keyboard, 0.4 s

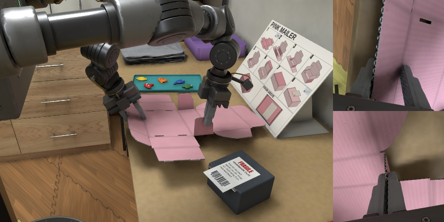R 121 492 751, -16 99 -4, 20 -1 -98, 2. L -98 546 842, 44 89 9, 88 -45 18, 37. Base. Camera 585, 0 52 85, 100 0 0

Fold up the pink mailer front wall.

R> f14 i1 l2 z2 L> d6 w1 x3
